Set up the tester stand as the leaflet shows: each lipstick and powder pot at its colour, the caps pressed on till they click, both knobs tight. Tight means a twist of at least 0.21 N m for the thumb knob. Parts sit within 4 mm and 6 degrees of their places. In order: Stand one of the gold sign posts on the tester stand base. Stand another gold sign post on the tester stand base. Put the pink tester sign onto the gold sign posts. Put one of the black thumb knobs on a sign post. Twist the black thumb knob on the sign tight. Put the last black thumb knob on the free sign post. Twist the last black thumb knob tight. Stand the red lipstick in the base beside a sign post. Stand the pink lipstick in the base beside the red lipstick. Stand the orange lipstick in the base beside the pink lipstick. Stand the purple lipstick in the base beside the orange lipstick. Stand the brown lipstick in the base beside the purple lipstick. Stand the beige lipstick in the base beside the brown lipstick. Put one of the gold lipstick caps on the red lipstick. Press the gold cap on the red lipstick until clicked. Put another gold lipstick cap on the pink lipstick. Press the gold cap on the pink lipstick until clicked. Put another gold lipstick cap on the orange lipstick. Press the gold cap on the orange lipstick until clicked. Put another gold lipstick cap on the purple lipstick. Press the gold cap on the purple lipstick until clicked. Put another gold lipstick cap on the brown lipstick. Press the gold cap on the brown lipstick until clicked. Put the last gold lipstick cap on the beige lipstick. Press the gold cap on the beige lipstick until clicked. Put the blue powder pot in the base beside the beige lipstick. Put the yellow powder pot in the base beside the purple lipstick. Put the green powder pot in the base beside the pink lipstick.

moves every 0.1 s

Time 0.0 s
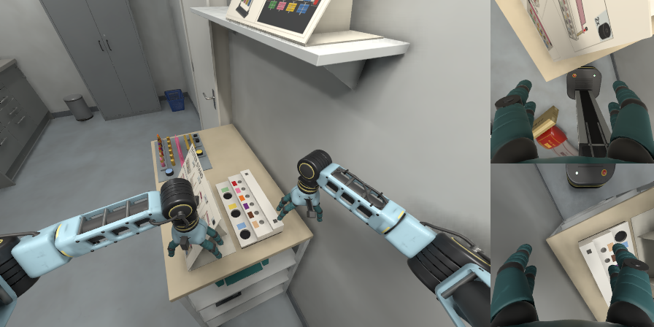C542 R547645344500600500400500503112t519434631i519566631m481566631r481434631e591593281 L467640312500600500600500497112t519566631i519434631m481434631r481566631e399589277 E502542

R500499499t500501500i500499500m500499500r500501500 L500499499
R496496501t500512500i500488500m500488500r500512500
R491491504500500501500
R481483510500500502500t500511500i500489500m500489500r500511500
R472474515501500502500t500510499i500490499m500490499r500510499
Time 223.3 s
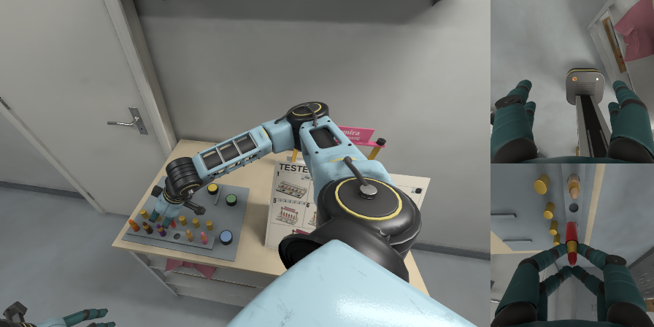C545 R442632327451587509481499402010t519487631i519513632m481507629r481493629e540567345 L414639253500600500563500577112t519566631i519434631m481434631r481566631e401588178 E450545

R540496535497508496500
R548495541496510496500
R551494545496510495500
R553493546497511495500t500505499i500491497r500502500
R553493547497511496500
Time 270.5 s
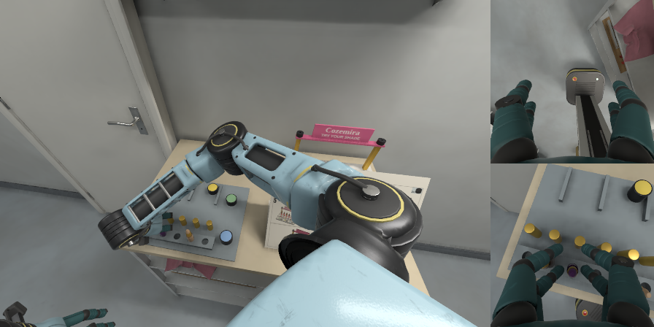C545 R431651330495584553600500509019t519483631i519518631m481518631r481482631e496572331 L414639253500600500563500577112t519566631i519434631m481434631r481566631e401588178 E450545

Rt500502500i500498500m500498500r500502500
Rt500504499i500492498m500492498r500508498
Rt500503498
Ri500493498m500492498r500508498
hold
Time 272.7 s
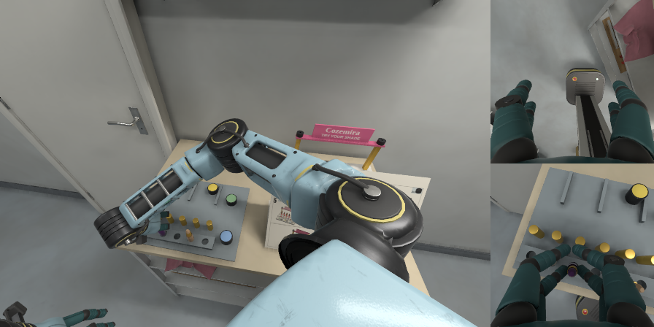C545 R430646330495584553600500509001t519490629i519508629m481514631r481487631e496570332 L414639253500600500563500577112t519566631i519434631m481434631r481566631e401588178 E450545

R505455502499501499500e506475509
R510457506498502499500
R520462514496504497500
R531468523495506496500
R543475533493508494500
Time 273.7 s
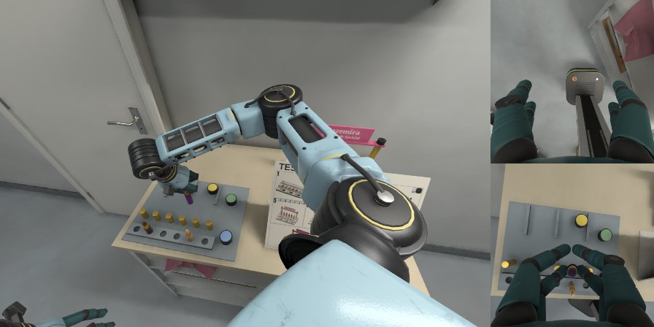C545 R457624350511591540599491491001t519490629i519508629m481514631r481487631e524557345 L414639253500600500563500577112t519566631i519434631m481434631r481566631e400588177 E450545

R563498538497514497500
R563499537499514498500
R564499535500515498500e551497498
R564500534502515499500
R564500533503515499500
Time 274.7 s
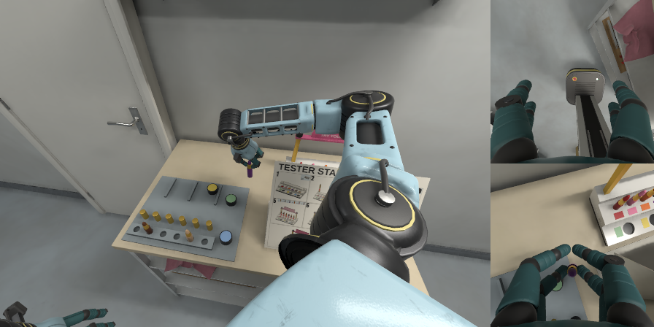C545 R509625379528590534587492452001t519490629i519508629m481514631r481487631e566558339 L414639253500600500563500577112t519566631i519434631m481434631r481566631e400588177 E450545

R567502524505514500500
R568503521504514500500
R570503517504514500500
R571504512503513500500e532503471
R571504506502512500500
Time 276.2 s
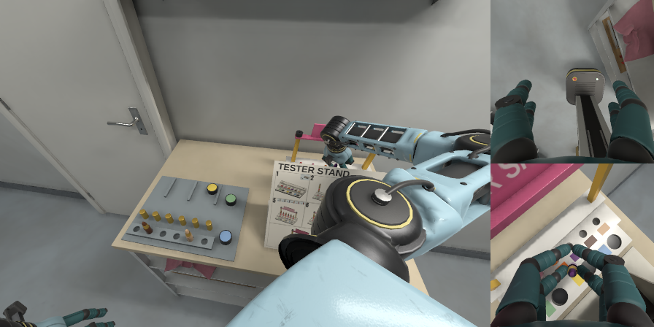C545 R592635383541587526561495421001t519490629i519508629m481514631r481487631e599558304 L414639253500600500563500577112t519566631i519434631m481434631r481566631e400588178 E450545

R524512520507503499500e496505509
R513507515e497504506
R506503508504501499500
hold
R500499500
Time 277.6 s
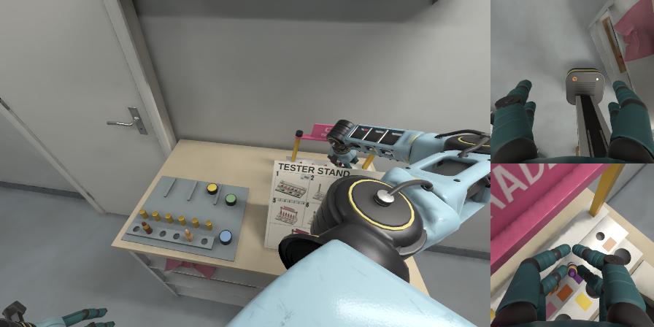C545 R598639389543585531558500419001t519490629i519508629m481514631r481487631e598560306 L414639253500600500563500577112t519566631i519434631m481434631r481566631e400588178 E450545

hold
R500499498
hold
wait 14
R501500500500500502500
R501501502500500503500
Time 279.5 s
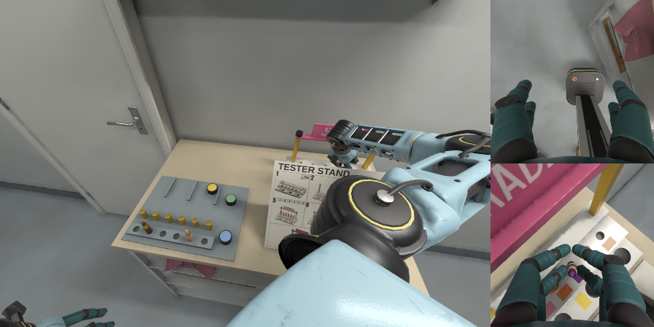C545 R598639389542585531558500419001t519490629i519508629m481514631r481487631e598560306 L414639253500600500563500577112t519566631i519434631m481434631r481566631e400588178 E450545

R501502502
R501502501
R500502500
R500503499
R500505499
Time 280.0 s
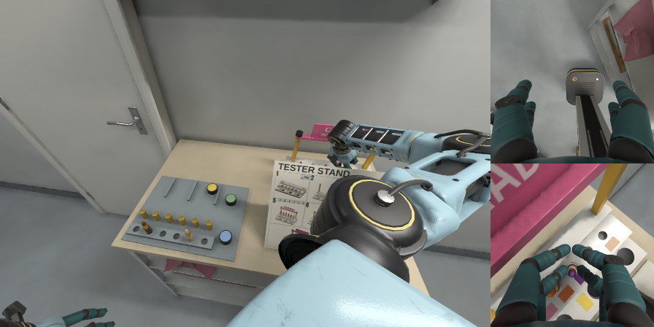C545 R599640390541586531558501419001t519490629i519508629m481514631r481487631e597560307 L414639253500600500563500577112t519566631i519434631m481434631r481566631e400588178 E450545

R500506498
R500505499
hold
hold
R500499498
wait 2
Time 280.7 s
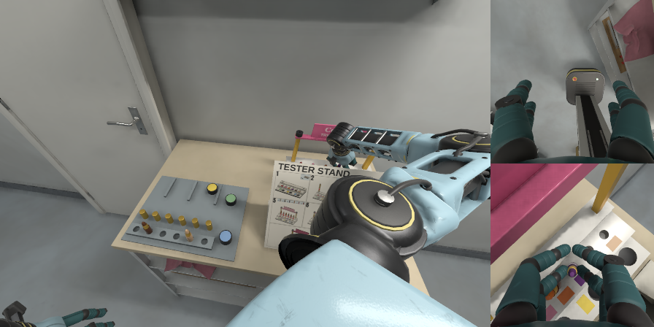C545 R598642390541586531558502419001t519490629i519508629m481514631r481487631e597560307 L414639253500600500563500577112t519566631i519434631m481434631r481566631e400588178 E450545

hold
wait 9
R500503499
R500506498
R500509498
R500508499
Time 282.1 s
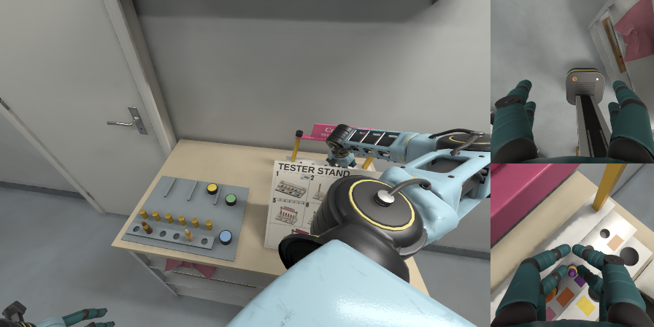C545 R599644390541586531558501419001t519490629i519508629m481514631r481487631e597561308 L414639253500600500563500577112t519566631i519434631m481434631r481566631e400588178 E450545

hold
hold
hold
R500499498
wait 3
Rt500498500i500502500m500496498r500504498
Rt500493501i500508501m500502499r500498499
Rt500489502i500513502m500507500r500492500
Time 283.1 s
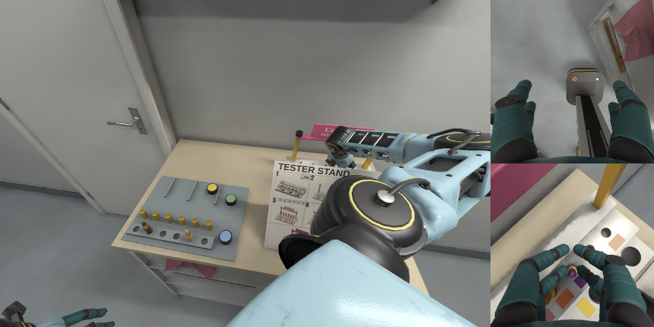C545 R599645390541586531558501419008t519487630i519511630m481515631r481486631e596561309 L414639253500600500563500577112t519566631i519434631m481434631r481566631e400588178 E450545

Rt500490502i500513502m500508501r500491501
Rm500507501r500493501
hold
Ri500502500m500502500r500499500
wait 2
R497491496
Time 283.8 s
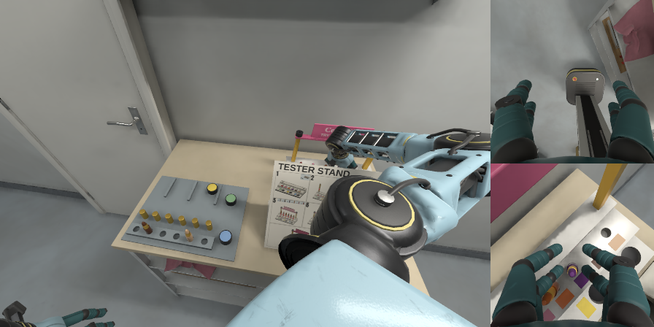C545 R598645390541586531558501419027t519479631i519522631m481522631r481478631e596561309 L414639253500600500563500577112t519566631i519434631m481434631r481566631e400588178 E450545

R493483493
R491476488501498501500
R489474484501495502500e510496477
R480475484501491503500e510498475
R468477487500487503500
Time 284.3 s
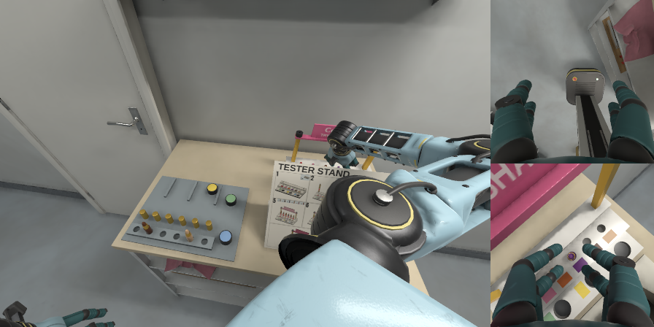C545 R594637386538586533562503422027t519479631i519522631m481522631r481478631e600559302 L414639253500600500563500577112t519566631i519434631m481434631r481566631e400588178 E450545

R452480491499482503500
R440482495497479503500
R432485498496476502500e496499511
R429488501496475502500
R429491505497475501500
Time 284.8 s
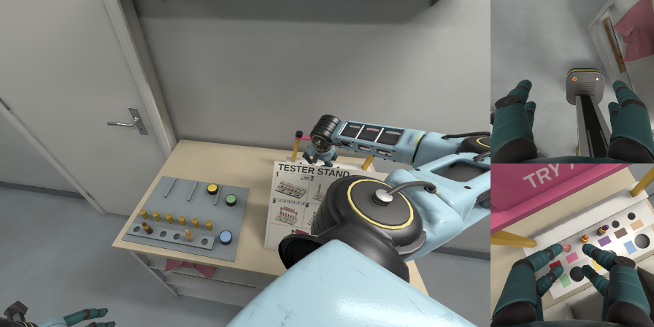C545 R568630384523589540584503445027t519479631i519522631m481522631r481478631e599559303 L414640253500600500563500577112t519566631i519434631m481434631r481566631e400588178 E450545

R429495509497475501500
R430499511497475501500e481503536
R430502512498474501500
R430503508498474500500
R429504504499475500500
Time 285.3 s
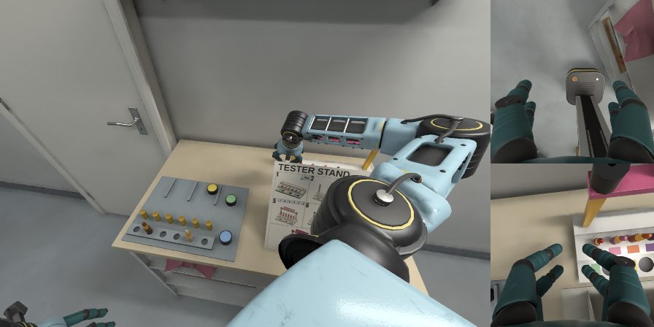C545 R539631389508590542598501478027t519479631i519522631m481522631r481478631e592559317 L414639253500600500563500577112t519566631i519434631m481434631r481566631e400588178 E450545

R428504498500475500500
R428505494500475500500
R429505488500475500500
R430505483500474500500
R431504477501474501500
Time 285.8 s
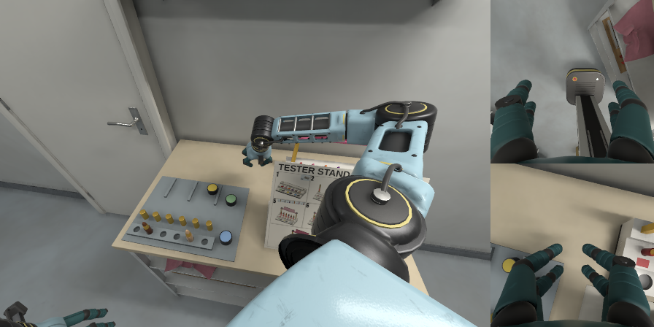C545 R509633386494591542599500514027t519479631i519522631m481522631r481478631e579559330 L414640253500600500563500577112t519566631i519434631m481434631r481566631e400588178 E450545

R433503472501474501500
R434503467501475502500
R436503465501475502500
R437502464501475502500
R437501463502475502500e463501518
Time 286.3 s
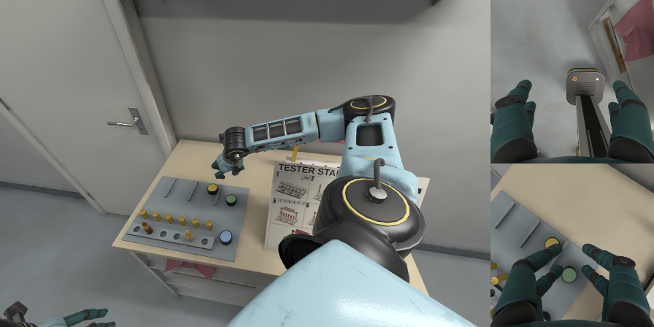C545 R481635373478590538588501548027t519479631i519522631m481522631r481478631e567560339 L414639253500600500563500577112t519566631i519434631m481434631r481566631e400588178 E450545

R438501461502475502500
R439501460502475502500
R440502458501474502500
R441503458501474502500
R442504456501474502500e453504508
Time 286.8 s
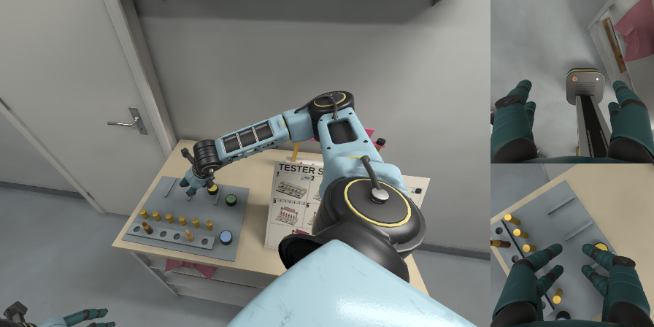C545 R456636356464588530565501576027t519479631i519522631m481522631r481478631e550561345 L414639253500600500563500577112t519566631i519434631m481434631r481566631e400588178 E450545

R444505455502475503500e454502506
R444504454502475503500
R445505455502475504500
R446504455501475503500
R449505457501477504500
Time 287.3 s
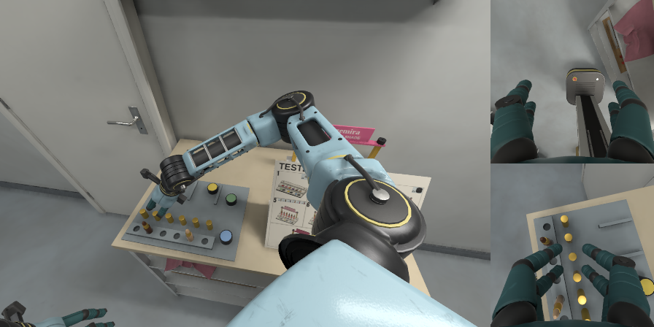C545 R433637338452586517534501594027t519479631i519522631m481522631r481478631e530561346 L414639253500600500563500577112t519566631i519434631m481434631r481566631e400588178 E450545

R458504464501481503500
R468503473501485503500
R481501484
R491500492500495502500
hold
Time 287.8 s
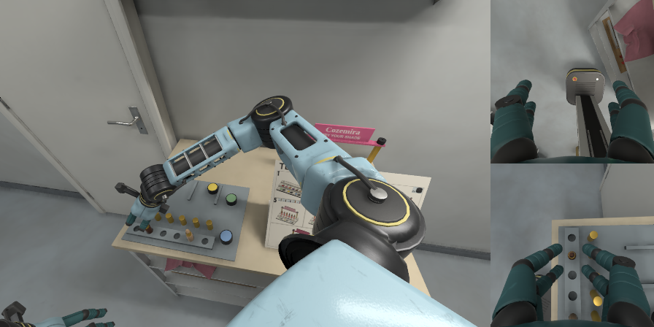C545 R422638329448585509518501598027t519479631i519522631m481522631r481478631e519563344 L414639253500600500563500577112t519566631i519434631m481434631r481566631e401588178 E450545

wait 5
R501500500
hold
hold
hold
R495511499501500499500
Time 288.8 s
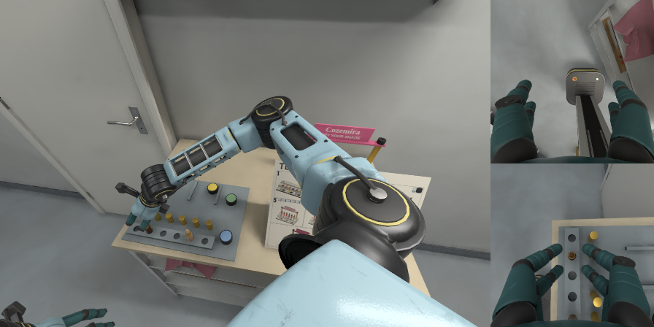C545 R422639329447585509518501598027t519479631i519522631m481522631r481478631e519564344 L414639253500600500563500577112t519566631i519434631m481434631r481566631e400588178 E450545

R489522500
R485528500
R486524501
R489518501e485507493
R493513501
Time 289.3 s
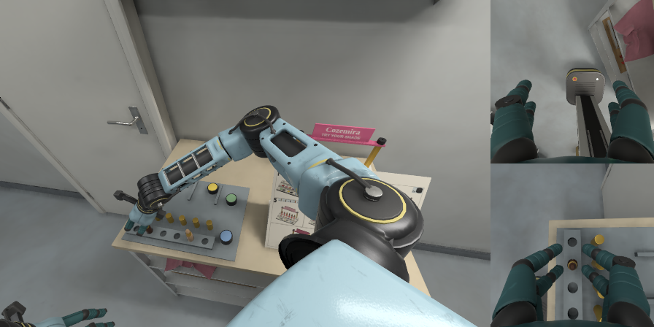C545 R417648329449585509518500598027t519479631i519522631m481522631r481478631e513568341 L414639253500600500563500577112t519566631i519434631m481434631r481566631e401588178 E450545

R496508500
hold
R500501500
R500500500
hold
hold
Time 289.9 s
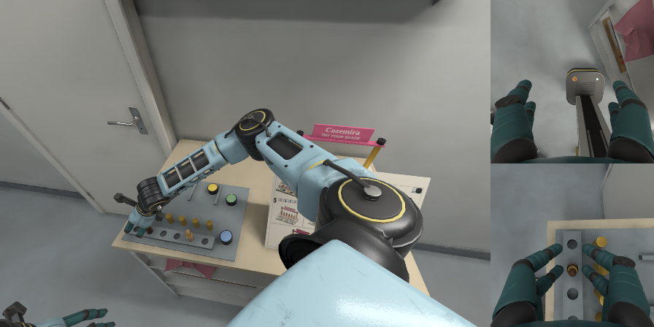C545 R415650329448585509518500598027t519479631i519522631m481522631r481478631e511569340 L414639253500600500563500577112t519566631i519434631m481434631r481566631e401588178 E450545

hold
R501500499t500507500i500494500m500493500r500507500
R501501499t500503499i500497499m500497499r500503499
Rt500505498i500493498m500492498r500508498
Rt500506500i500495500m500495500r500506500
Rt500504501i500497501r500504501
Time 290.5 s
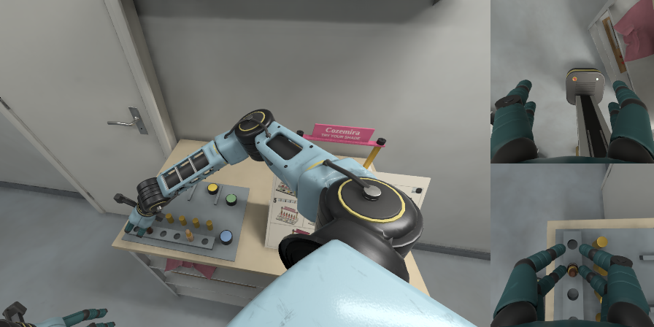C545 R415651329448585509518500598016t519484630i519516630m481516630r481485630e510570340 L414639253500600500563500577112t519566631i519434631m481434631r481566631e401588178 E450545

Ri500498501m500497501r500503501
Rt500503500i500496500m500501500r500499500
Ri500495500
Rt500503499i500497499m500495498r500505498
Rt500504498i500495498m500491497r500509497
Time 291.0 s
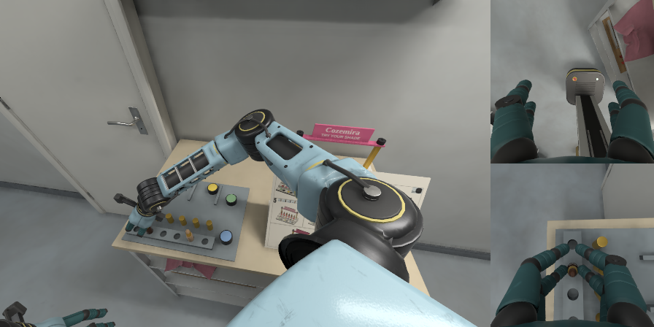C545 R415651329448585509518500598006t519489631i519511631m481515631r481486631e510570340 L414639253500600500563500577112t519566631i519434631m481434631r481566631e401588178 E450545

hold
hold
R501490499m500493498
R501480499
R501465499
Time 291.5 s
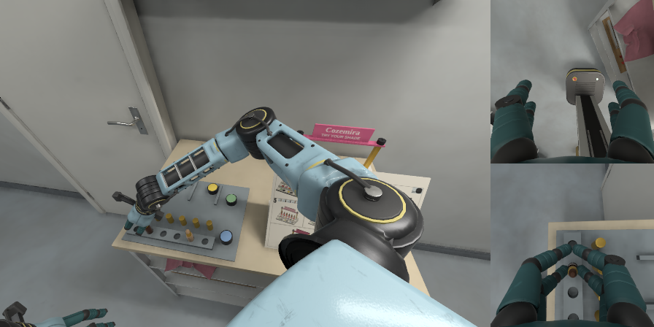C545 R415647329448585510518500598000t519492629i519508629m481514631r481487631e511569340 L414639253500600500563500577112t519566631i519434631m481434631r481566631e401588178 E450545

R502455499
R504451501499502502500
R508452503497505503500
R515460506494509506500
R520468509492512508500
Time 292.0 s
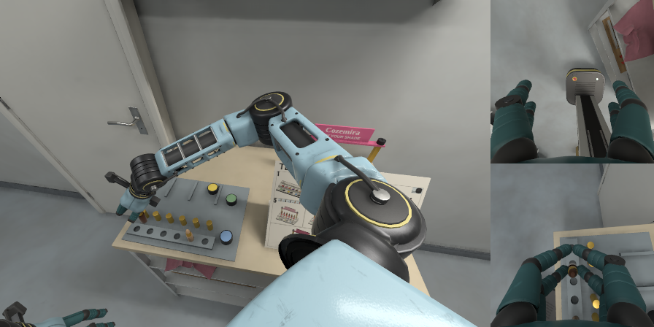C545 R418629331445583510524504597000t519492629i519508629m481514631r481487631e518561344 L414639253500600500563500577112t519566631i519434631m481434631r481566631e401588178 E450545

R525478512489515511500
R527484513488517512500
R529490514488519512500
R529493514488519512500
R530495514488519512500
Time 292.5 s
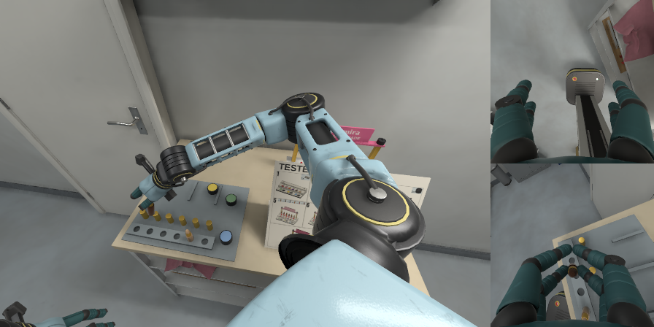C545 R428623336435575512545525586000t519492629i519508629m481514631r481487631e535562346 L414639253500600500563500577112t519566631i519434631m481434631r481566631e400588177 E450545

R532496515487519511500e543502497
R536496517487519510500
R540495519487520509500
R546494522487521507500
R550493524487521505500
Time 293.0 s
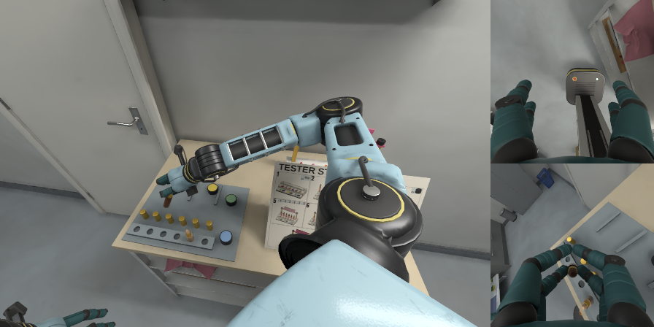C545 R444622345429568518561547564000t519492629i519508629m481514631r481487631e554563343 L414639253500600500563500577112t519566631i519434631m481434631r481566631e400588177 E450545

R554492527486521503500
R558492529486521501500
R561491531486521498500
R564491532486520497500
R565490532486519495500
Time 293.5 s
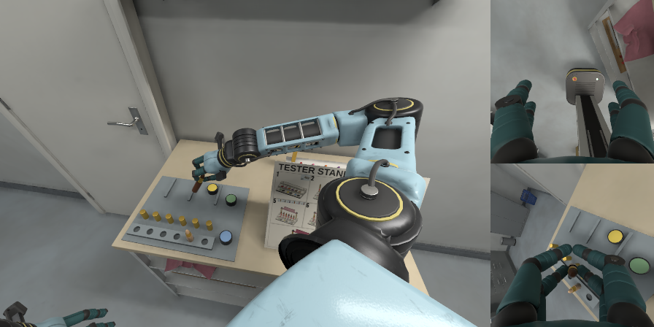C545 R468618357436572525576556533000t519492629i519508629m481514631r481487631e575558334 L414639253500600500563500577112t519566631i519434631m481434631r481566631e400588178 E450545

R565489532486518494500e537491470
R566489531487518493500e531494470
R566490529488518492500e526496472
R568491526489518491500e524496472
R569491523490518490500
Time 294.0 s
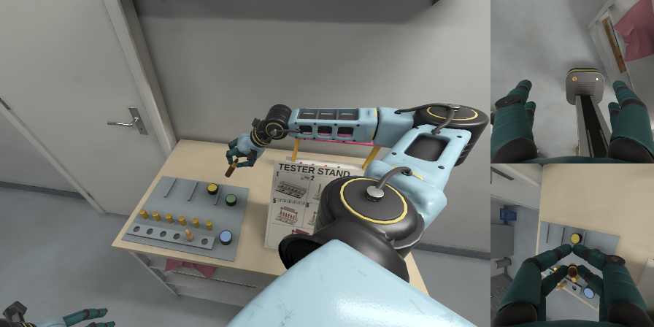C545 R496615370450582526586551502000t519492629i519508629m481514631r481487631e589555321 L414639253500600500563500577112t519566631i519434631m481434631r481566631e400588178 E450545

R570492519491519489500
R571493515492519488500
R572494509494519487500
R573495505496519486500e514493473
R572496498499519484500e514492470
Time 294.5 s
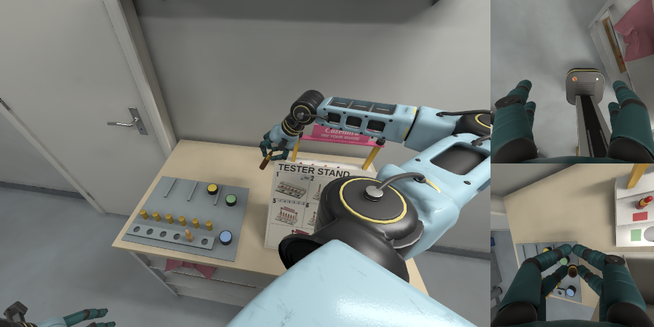C545 R526613376472591529589536474000t519492629i519508629m481514631r481487631e596552309 L414640253500600500563500577112t519566631i519434631m481434631r481566631e400588178 E450545

R571498494500519483500e512492471
R570500490502519482500
R570503489503519482500
R570507490503518482500
R571512494503518483500e503488480
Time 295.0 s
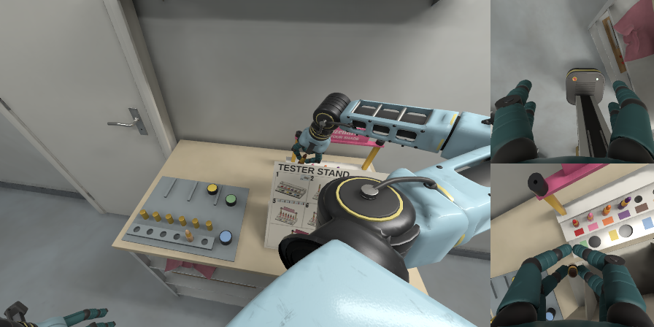C545 R555614373503593536585516451000t519492629i519508629m481514631r481487631e601548296 L414640253500600500563500577112t519566631i519434631m481434631r481566631e400588178 E450545

R570517499503517484500e502492486
R569521505503517486500e501496493
R568525510502516488500e499500503
R567528514502515489500
R565531517502514490500
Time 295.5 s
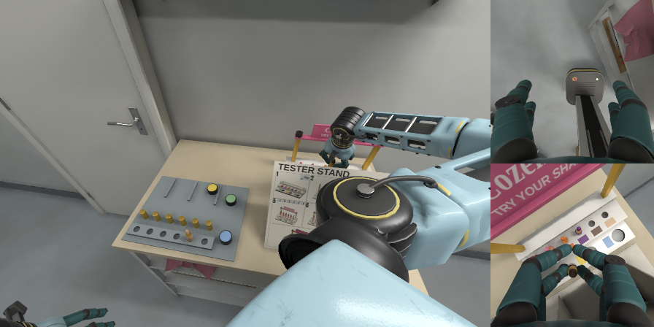C545 R584623377527589536573505432000t519492629i519508629m481514631r481487631e601546293 L414639253500600500563500577112t519566631i519434631m481434631r481566631e400588178 E450545

R563532519502514491500
R558532521502513493500e495511522
R552530521502511494500e494515524
R543527519502509496500
R534522515502507496500
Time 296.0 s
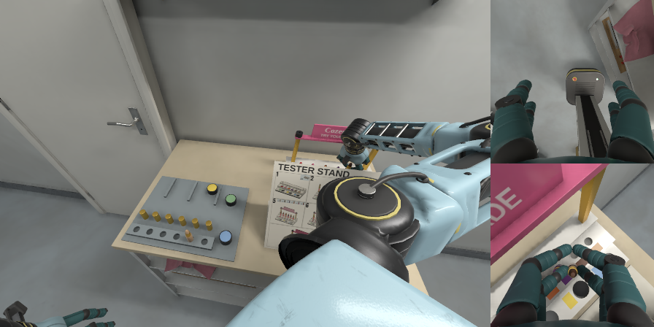C545 R606636385540586532561501421000t519492629i519508629m481514631r481487631e599550302 L414639253500600500563500577112t519566631i519434631m481434631r481566631e400588178 E450545

R522514510
R512507505501502498500
hold
hold
hold
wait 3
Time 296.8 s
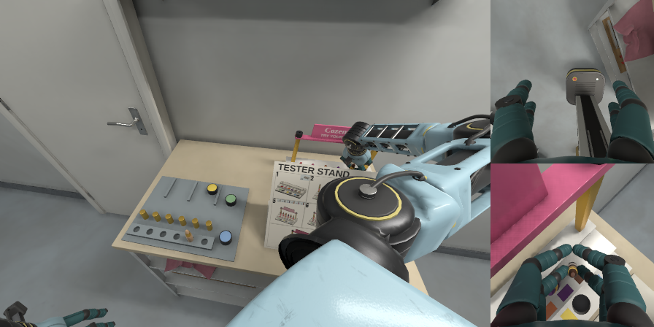C545 R610639387543585532559500419000t519492629i519508629m481514631r481487631e598552306 L414639253500600500563500577112t519566631i519434631m481434631r481566631e400588178 E450545

hold
hold
hold
R500499498
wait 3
R500499500499500501500
R501500501498500502500
R501501501
R501502500
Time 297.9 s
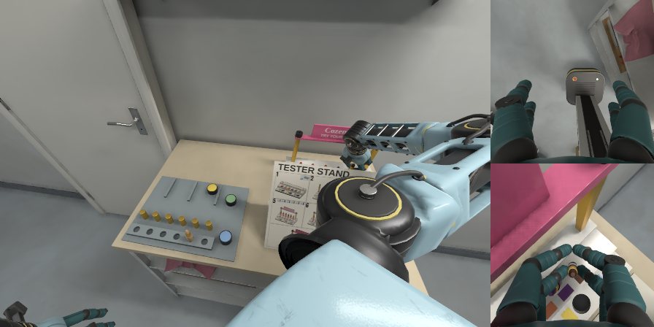C545 R611639388541586530559500419000t519492629i519508629m481514631r481487631e597552307 L414640253500600500563500577112t519566631i519434631m481434631r481566631e400588178 E450545

R500504499
R500505498
R500506498
R500507498
hold
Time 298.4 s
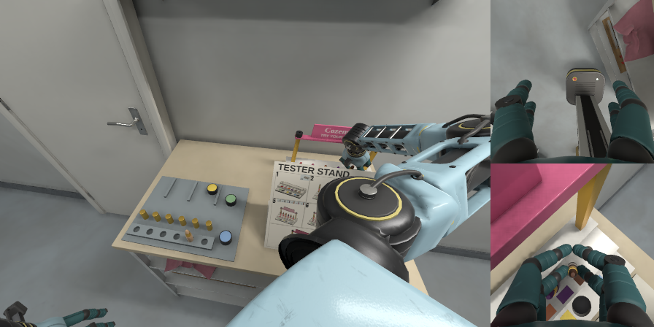C545 R611642388541586530559500419000t519492629i519508629m481514631r481487631e597552308 L414639253500600500563500577112t519566631i519434631m481434631r481566631e400588178 E450545

hold
hold
hold
R500503499499500500500
R500507499
R500510500
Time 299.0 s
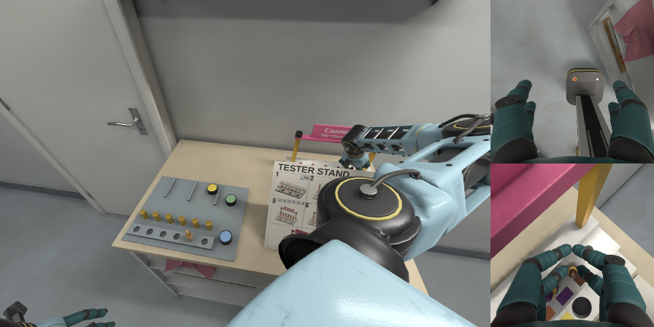C545 R611644388541586529559499419000t519492629i519508629m481514631r481487631e596553309 L414640253500600500563500577112t519566631i519434631m481434631r481566631e400588178 E450545

R500509500
R500505499
hold
hold
hold
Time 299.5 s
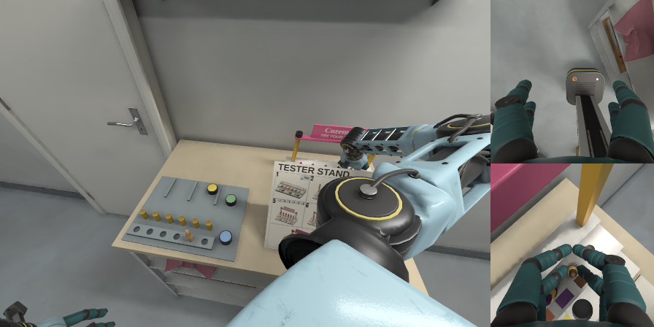C545 R611646388541586529559499419000t519492629i519508629m481514631r481487631e596553310 L414640253500600500563500577112t519566631i519434631m481434631r481566631e400588178 E450545

hold
hold
Rt500499500i500501500m500494498r500506498
Rt500494501i500506501m500500499r500500499
Rt500488502i500512502m500506500r500493500
